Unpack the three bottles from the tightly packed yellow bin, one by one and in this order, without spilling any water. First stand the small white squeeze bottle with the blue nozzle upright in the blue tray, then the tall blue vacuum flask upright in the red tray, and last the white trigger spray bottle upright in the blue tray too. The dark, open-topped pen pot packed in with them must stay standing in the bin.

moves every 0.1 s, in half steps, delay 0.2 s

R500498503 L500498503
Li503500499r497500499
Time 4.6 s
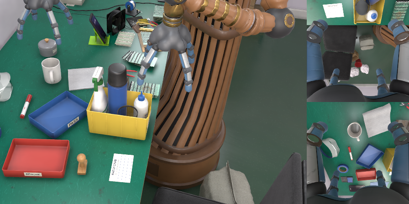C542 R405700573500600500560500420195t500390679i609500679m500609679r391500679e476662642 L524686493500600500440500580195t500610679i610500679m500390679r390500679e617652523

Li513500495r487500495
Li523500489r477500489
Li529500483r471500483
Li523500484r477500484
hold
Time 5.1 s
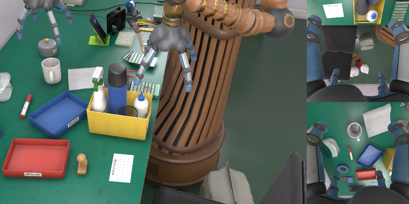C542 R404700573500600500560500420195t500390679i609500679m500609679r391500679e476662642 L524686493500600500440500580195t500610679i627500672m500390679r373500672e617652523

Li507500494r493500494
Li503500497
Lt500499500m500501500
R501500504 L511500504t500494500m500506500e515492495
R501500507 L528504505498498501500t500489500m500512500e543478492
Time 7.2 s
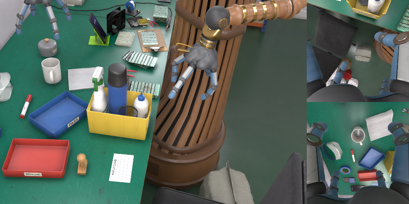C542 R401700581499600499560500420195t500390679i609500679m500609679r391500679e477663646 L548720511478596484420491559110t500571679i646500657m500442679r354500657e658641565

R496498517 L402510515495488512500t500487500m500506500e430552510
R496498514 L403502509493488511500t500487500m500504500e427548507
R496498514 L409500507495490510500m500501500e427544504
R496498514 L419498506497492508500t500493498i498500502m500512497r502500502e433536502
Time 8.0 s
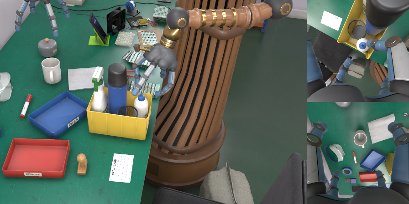C542 R399700587498600499560500420195t500390679i609500679m500609679r391500679e478664648 L511725517468591474413484547067t500546678i645500658m500459678r354500658e630660570

L500502500i501500499r497500497
Li504500496r495500496
Lr497500497
Li504500497
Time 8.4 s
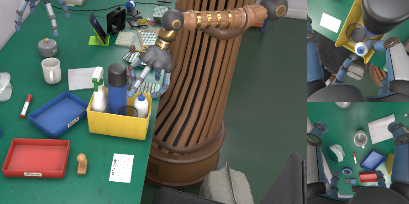C542 R399700587498600499560500420195t500390679i609500679m500609679r391500679e478664649 L507728517468591472413484546067t500544679i643500660m500457679r358500661e628661569

Lr495500496
L503498503i502500498r495500496
R503498503
L503498503
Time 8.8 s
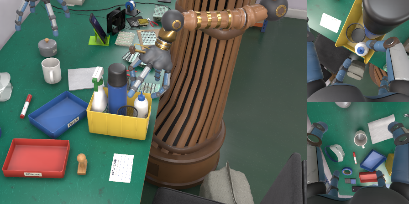C542 R399700588498600499560500420195t500390679i609500679m500609679r391500679e478664649 L506728517468591472413483546067t500544679i645500659m500457679r359500662e628661569

hold
R501498502
hold
L497508503
L491524502
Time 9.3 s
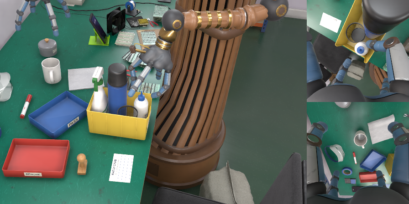C542 R399700588498600499560500420195t500390679i609500679m500609679r391500679e479664649 L507728517468591472413483546067t500544679i646500657m500457679r354500657e628661570

L488542505
L488556505
L493558504e487506498
L497552503e490502495
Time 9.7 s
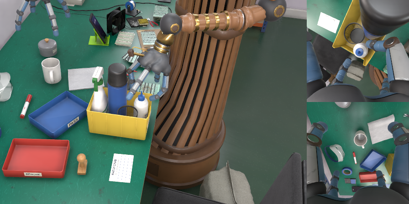C542 R399700588498600499560500420195t500390679i609500679m500609679r391500679e478664649 L505733517468591473413483546067t500544679i646500657m500457679r354500657e626662570

L501540502e493502498
L503526500
L503512503
L501502502
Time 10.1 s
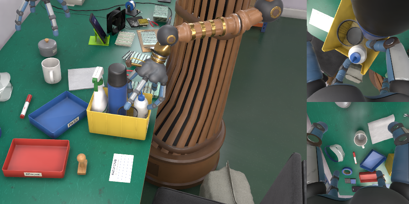C542 R399700588498600499560500420195t500390679i609500679m500609679r391500679e479664649 L504744517468591472413484546067t500544679i646500657m500457679r354500657e623663570

L501500502
hold
Lt500499500
Lt500493500m500506500
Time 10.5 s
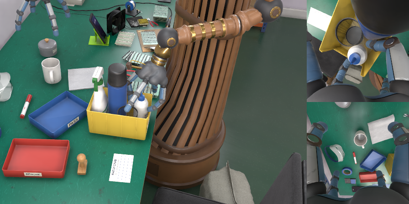C542 R399700588498600499560500420195t500390679i609500679m500609679r391500679e479664649 L504746517468591472413483546067t500544679i646500657m500457679r354500657e623663570

Lt500488500m500511500
Lt500487500m500512500
Lt500494500m500512500
Lt500497499m500504499
Lt500492497i498500502m500511496r502500502
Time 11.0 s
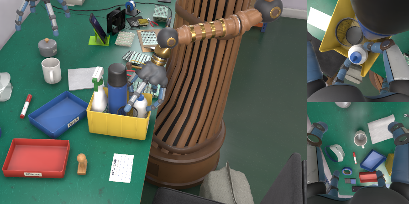C542 R399700588498600499560500420195t500390679i609500679m500609679r391500679e479664649 L504746517468591472413483546053t500534680i646500657m500462680r354500657e623663570

Lt500488495i493500506m499515493r506500505
Lr507500506
Lt500490496i492500506r508500506
Li492500506r508500506
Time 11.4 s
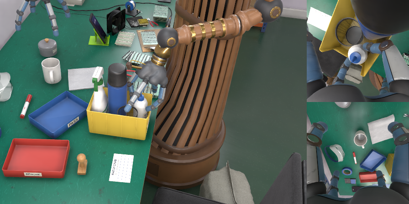C542 R399700588498600499560500420195t500390679i609500679m500609679r391500679e479664649 L504746517468591472413484546049t500532680i644500659m501463680r356500659e623663570

Li492500506r508500506
Li492500505r508500505
Li492500505r508500505
L501490502i492500505r508500505
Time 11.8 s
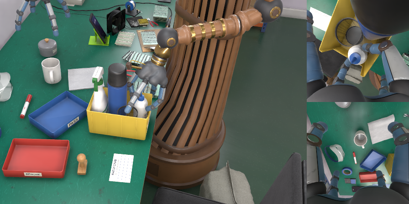C542 R399700588498600499560500420195t500390679i609500679m500609679r391500679e479664649 L504746517468591472413484546047t500530679i634500667m500464680r365500667e623663570

L501480502i492500505r508500505
L501466502i491500505r508500505
L501452502i494500503r506500503
L501438502e507498496
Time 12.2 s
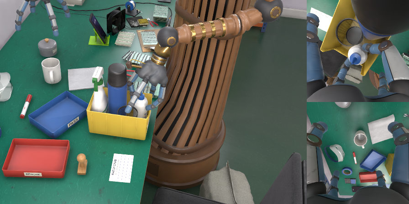C542 R399700588498600499560500420195t500390679i609500679m500609679r391500679e479664649 L504745517468591473413483546047t500530679i625500673m499464680r375500673e624663570

L500426503i497500501e505498493
L500412503i497500501r502500501e502500496
L500400500500500500500i497500501r503500501e496502498
L497402515e493504501
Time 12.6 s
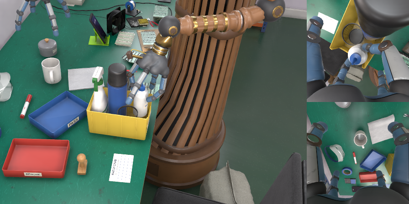C542 R399700588498600499560500420195t500390679i609500679m500609679r391500679e479664649 L504732518468591473413483546047t500530679i618500676m499464680r381500676e626662570

L493414538e490504501
L488430563e487506500
L482444584e483508499
L469456590499500498500e465514499
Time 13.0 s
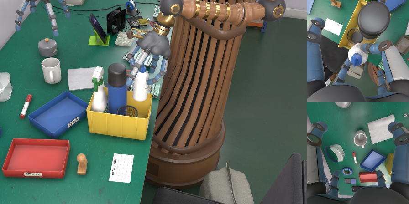C542 R399700587498600499560500420195t500390679i609500679m500609679r391500679e479664649 L503712521468591473413483546047t500530679i615500677m499464680r384500677e626662569

L448462584e438522501
L427472568500500497500e409528504
L411482550e390530507
L401490532500500497500
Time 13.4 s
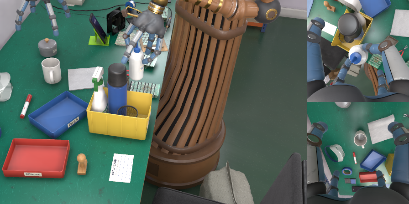C542 R399700588498600499560500420195t500390679i609500679m500609679r391500679e478664649 L498703537468590472413483546047t500530679i615500677m499464680r384500677e619665569

L398496519
L397502509499500498500
L398504500
L399506489
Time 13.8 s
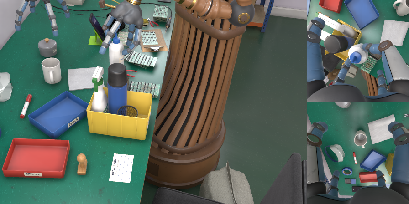C542 R399700588498600499560500420195t500390679i609500679m500609679r391500679e479664649 L475700546470591472413485546047t500530679i615500677m499464680r384500677e595670572

L402510478500500500500
L405512466
L408514457498500501500
L415518449
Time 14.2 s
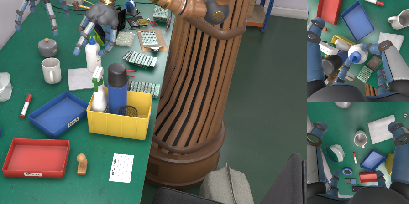C542 R399700588498600499560500420195t500390679i609500679m500609679r391500679e479664649 L453703544472591471412487546047t500530679i615500677m499464680r384500677e572671575

L419518443498502501500
L424520436498502501500
L427522430498500501500
L430530431498500501500
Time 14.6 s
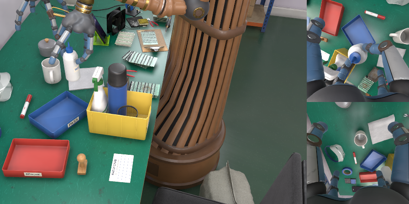C542 R399700588498600499560500420195t500390679i609500679m500609679r391500679e479664649 L433707534473592471412488546047t500530679i615500677m499464680r384500677e552667574

L436540434
L450552445498500501500
L466560460
L481560474
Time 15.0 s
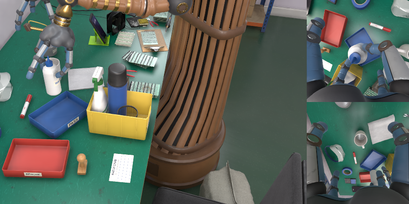C542 R399700588498600499560500420195t500390679i609500679m500609679r391500679e479664649 L416714519474592471412490546047t500530679i615500677m499464680r384500677e535660571

L491554487
L500544494
L503534497
L504520499
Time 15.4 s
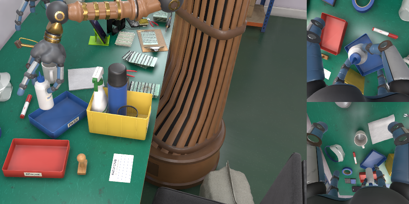C542 R399700588498600499560500420195t500390679i609500679m500609679r391500679e479664649 L410727513474592470412490546047t500530679i615500677m499464680r384500677e528657568

L504506499
hold
hold
hold
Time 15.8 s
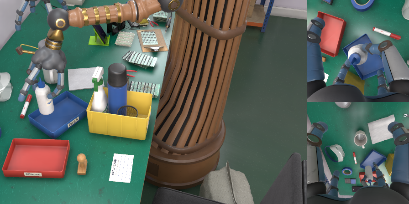C542 R399700588498600499560500420195t500390679i609500679m500609679r391500679e479664649 L410732513473592470412490546046t500530679i615500677m499464680r384500677e527657568

hold
hold
L504496499
hold
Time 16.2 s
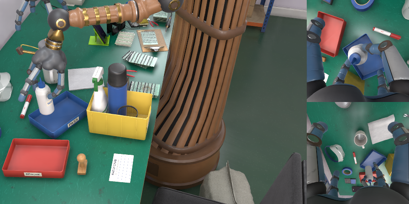C542 R399700588498600499560500420195t500390679i609500679m500609679r391500679e479664649 L410732513473592470412489546046t500530679i615500677m499464680r384500677e528657568

hold
L503500500
L503512500
L503526500
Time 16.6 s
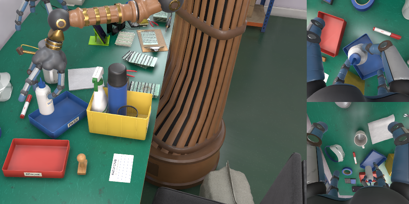C542 R399700588498600499560500420195t500390679i609500679m500609679r391500679e479664649 L410732513473592470412489546046t500530679i615500677m499464680r384500677e528657568

L503540500
L503546500
L503540500
L504530502
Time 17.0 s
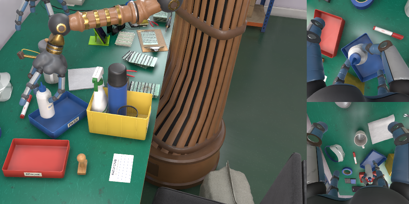C542 R399700588498600499560500420195t500390679i609500679m500609679r391500679e479664649 L410737513473592470412490546046t500530679i615500677m499464680r384500677e527656567

L504518502
L504510499
hold
hold
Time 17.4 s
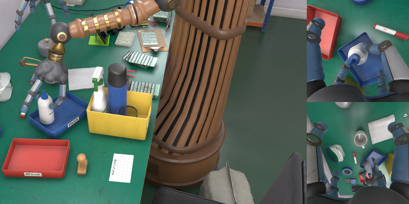C542 R399700588498600499560500420195t500390679i609500679m500609679r391500679e479664649 L410746513473592470412490546044t500529679i615500677m499465680r384500677e525655567

hold
hold
L503500500t500497499m501508498r501500500
Lt500517506i498500501m501487505r502500501
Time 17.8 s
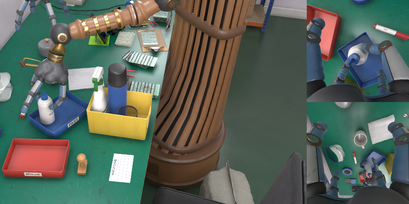C542 R399700588498600499560500420195t500390679i609500679m500609679r391500679e479664649 L410747512473591470412489547043t500529679i615500677m499466679r384500677e525655566

Lt500541508i496500501m501461506r504500501
Lt500568501i495500501m500436502r505500501
Li496500501m500449499r504500501
Lt500534494m500459494
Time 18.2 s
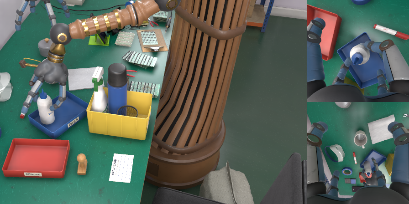C542 R399700588498600499560500420195t500390679i609500679m500609679r391500679e479664649 L410747512473592470412489546073t500547685i614500678m500454683r386500678e525655566

Lt500517495m500478494
Lt500510497m500487496
Lt500506498
L503488500t500487499i494500500m500504499r506500500
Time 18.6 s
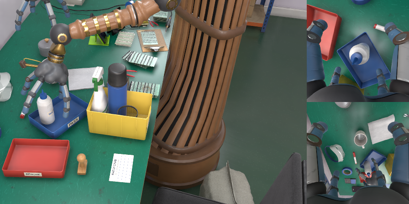C542 R399700588498600499560500420195t500390679i609500679m500609679r391500679e479664649 L410747512473592470412489546189t500604681i610500679m500395681r390500679e525655566

L503472500i488500500m500510500r512500500
L503454500i488500500m500511500r512500500
L504438502t500495500i488500500m500511500r512500500
L508422501502502499500t500496500i488500500m500511500r512500500
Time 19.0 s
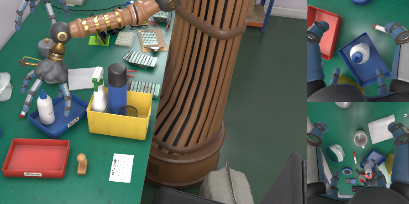C542 R399700588498600499560500420195t500390679i609500679m500609679r391500679e479664649 L410744512473591470412489547182t500598679i604500679m500396679r396500679e526656567

L516410500503504500500t500496500i488500500m500511500r512500500
L527406501504506499500t500495500i488500500m500511500r512500500
L538406502506506498500t500494500i488500500m500511500r512500500
L545408501507506499500t500493500i488500500m500511500r512500500
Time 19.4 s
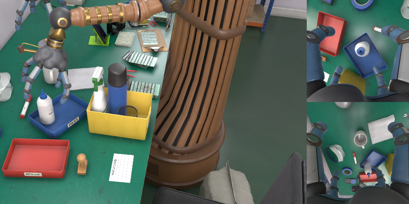C542 R399700588498600499560500420195t500390679i609500679m500609679r391500679e479664649 L412728513472592471413488548162t500592679i588500679m500410679r412500679e530658568

L549412502507506499500t500492500i488500500m500511500r512500500
L556418504507508499500t500491500i488500500m500511500r512500500
L565424505509508498500t500491500i488500500m500512500r512500500
L577436508509506498500t500491500i488500500m500512500r512500500
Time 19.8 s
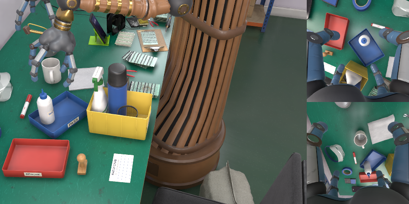C542 R399700588498600499560500420195t500390679i609500679m500609679r391500679e479664649 L421708513471593477416486552140t500583679i574500679m500424679r426500679e537661568

L584446509509506498500t500491500i495500500m500511500r505500500
L593462513507508496500t500489500i496500500m500505500r504500500
L598474513507508496500t500488500i498500500m500504500r502500500
L601486514509506498500t500498499i495500499m500505499r505500499
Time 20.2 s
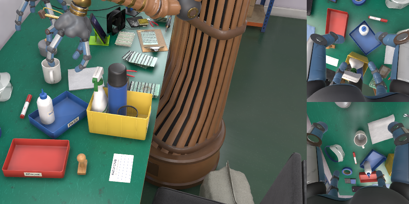C542 R399700588498600499560500420195t500390679i609500679m500609679r391500679e479664649 L436694516469594484419483556115t500572679i561500679m500437679r439500679e546665569

L601494514507506499500t500491498i483500496m500518496r517500496
L600502512507506499500t500496500i499500500m500501500r501500500
L598510511509506498500t500491499i492500499m500507499r508500499
L589518508506506498500t500500501i509500502m500491502r491500502
